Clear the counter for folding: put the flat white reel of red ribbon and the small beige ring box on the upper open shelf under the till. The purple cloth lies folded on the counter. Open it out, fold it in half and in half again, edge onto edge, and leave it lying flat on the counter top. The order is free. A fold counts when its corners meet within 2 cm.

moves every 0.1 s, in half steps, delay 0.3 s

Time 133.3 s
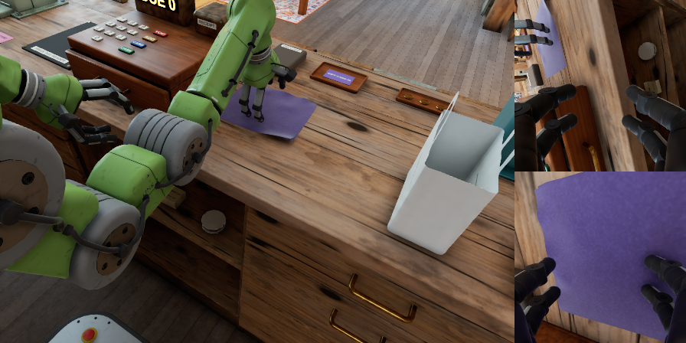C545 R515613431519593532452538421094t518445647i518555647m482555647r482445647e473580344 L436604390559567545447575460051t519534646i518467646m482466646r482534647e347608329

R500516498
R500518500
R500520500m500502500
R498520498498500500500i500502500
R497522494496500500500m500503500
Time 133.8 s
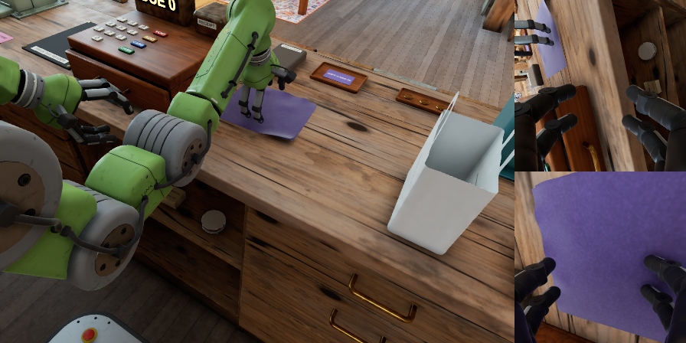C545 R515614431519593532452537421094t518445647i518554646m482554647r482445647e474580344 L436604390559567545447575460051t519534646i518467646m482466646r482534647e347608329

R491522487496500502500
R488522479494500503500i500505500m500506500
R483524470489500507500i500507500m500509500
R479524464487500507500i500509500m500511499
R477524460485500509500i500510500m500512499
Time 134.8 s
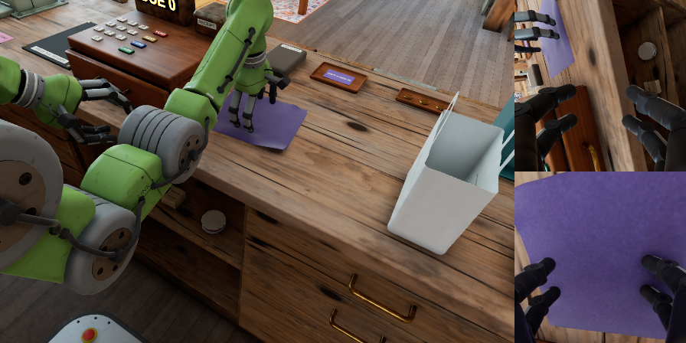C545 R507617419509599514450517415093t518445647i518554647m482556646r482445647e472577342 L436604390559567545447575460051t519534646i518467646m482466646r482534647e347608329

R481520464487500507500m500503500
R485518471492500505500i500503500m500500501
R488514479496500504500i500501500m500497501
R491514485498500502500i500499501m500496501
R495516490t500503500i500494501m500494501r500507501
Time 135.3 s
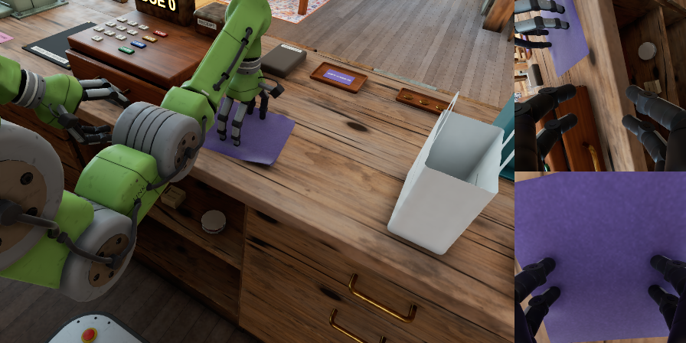C545 R502619410501600501449501414101t518445647i518562646m482563646r482444647e472575341 L436604390559567545447575460051t519534646i518467646m482466646r482534647e347608329

R499518492t500508500i500486502m500487502r500515501
R499518494t500513501i500479502m500481502r500522501
Ri500480501m500481501
Rt500507500r500514500
Ri500492500m500492500r500506500
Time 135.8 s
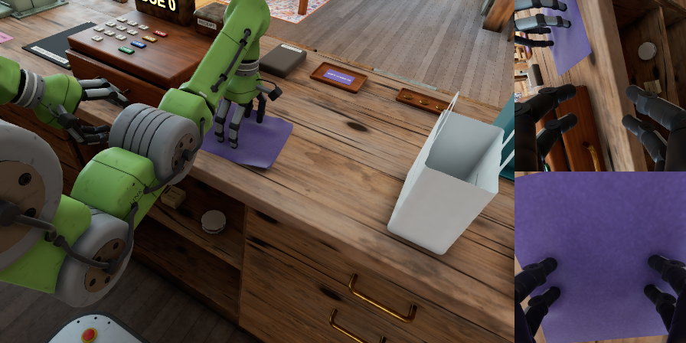C545 R501619408500600500449500414088t518451647i518555647m482555647r482451647e471575340 L436604390559567545447575460051t519534646i518467646m482466646r482534647e347608329

Ri500496500m500496500
Rt500502500m500497500r500502500
Rt500504500i500495500m500495500r500504500
Rt500503500i500496500m500497500r500502500
R500518496m500497500
R500516496
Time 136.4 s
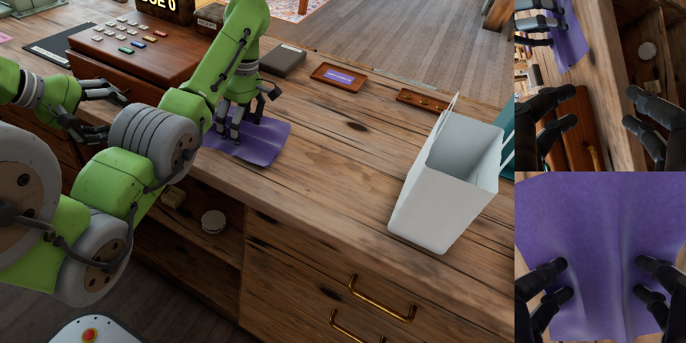C545 R501619408500600500449500414071t518459647i518545647m482545647r482461646e471575340 L436604390559567545447575460051t519534646i518467646m482466646r482534647e347608329

R500518496t500496500i500501501m500501501r500497501
Rt500488500i500508501m500508501r500488501
R500520496t500483500i500513500m500512500r500482500
Rt500486500i500514500m500513500r500481500
Ri500513499m500513499r500484499
Ri500510499m500510499r500488499
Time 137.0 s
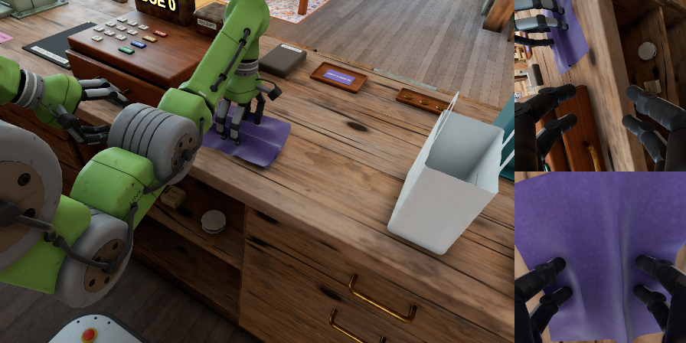C545 R501619408500600500449500414083t518449647i518548647m482549647r482454647e471575340 L436604390559567545447575460051t519534646i518467646m482466646r482534647e347608329

Rt500499499i500507499m500507499r500491499
Ri500505500
R500518496i500503500
Rt500498500i500504500m500505500r500494499
R501516494t500497500i500505500m500506500r500493499
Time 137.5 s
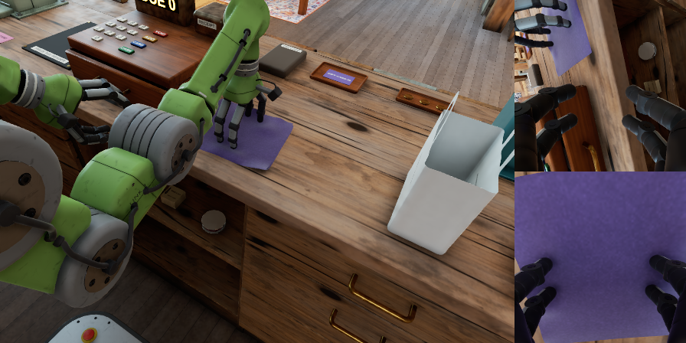C545 R501619408500600500449500414103t518442646i518561646m482560646r482440646e471575340 L436604390559567545447575460051t519534646i518467646m482466646r482534647e347608329

Rt501496500m500506500r500492499
R500514496t501495500i500507500m500508500r500490499
Rm500507500
Rt500496500
Rt500494500i500508499m500504500r500496500
R499512494t500494499i500509498m500499500
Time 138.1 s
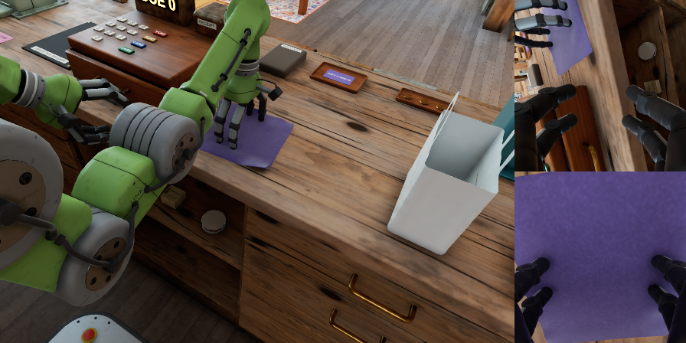C545 R501619409500600500449500414110t519438646i518563647m482566646r482433646e471575340 L436604390559567545447575460051t519534646i518467646m482466646r482534647e347608329

Rt499492499i500510498
Rt499493499i500511498m500498500r500501501
R499512494r500502501
Rm500499501r500503501
R500512496r500504501
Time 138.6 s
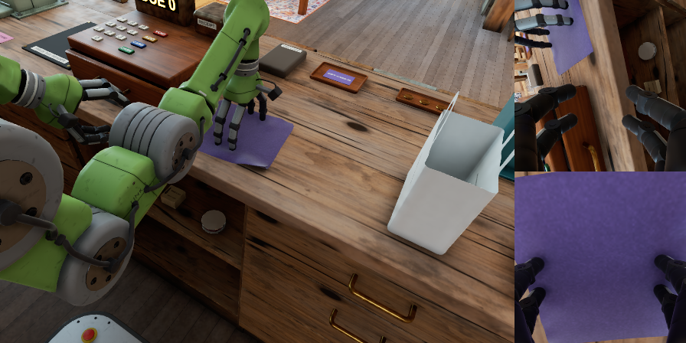C545 R501619408500600499449500414122t519430646i518568647m482569646r482428646e471575340 L436604390559567545447575460051t519534646i518467646m482466646r482534647e347608329

Rt500502501i500499501m500496502r500504502
Rt500508502i500490503m500490502r500510503
Rt500513503i500482505m500483503r500517504
Rt500518504i500474506m500474504r500525505
Ri500477505r500522504
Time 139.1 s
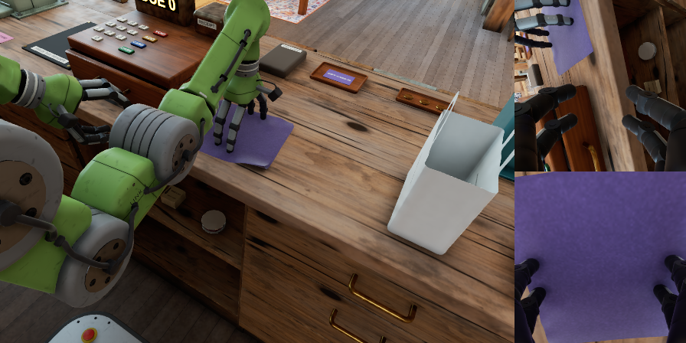C545 R501620408500600500449500414126t518428646i518576646m482569646r482428646e471575340 L436604390559567545447575460051t519534646i518467646m482466646r482534647e347608329

Rt500507501i500487503m500487502r500512502
Rt500499499i500495500m500497500r500502500
Rt500497498i500499499m500502499r500498499
Ri500500498r500498498
Rt500500499i500499499m500501499
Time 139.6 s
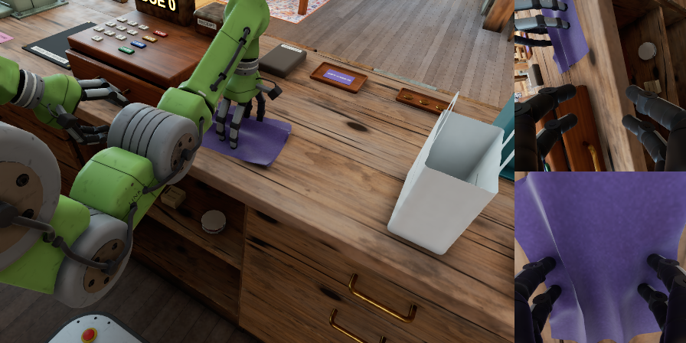C545 R501618408500600500449500414098t518445650i518559650m482551649r482445650e471575340 L436604390559567545447575460051t519534646i518467646m482466646r482534647e347608329

Rt500501499i500498499m500500499r500499499
hold
hold
Rt500495500i500503500m500507501r500494500
Rt500491501i500510500m500516501r500486500
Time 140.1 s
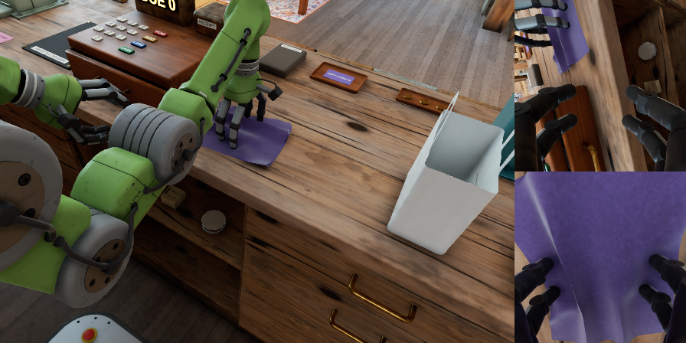C545 R501619408500600501449500414101t518443647i518560647m482553647r482444648e471575340 L436604390559567545447575460051t519534646i518467646m482466646r482534647e347608329

Rt500486500i500513500m500520500r500483499
Ri500510499m500518498r500486498
Rt500490498i500505499m500511497r500491498
Rt501493498m500507498
R498514496m500506498r500497499
Rt501497498i500501500r500499500
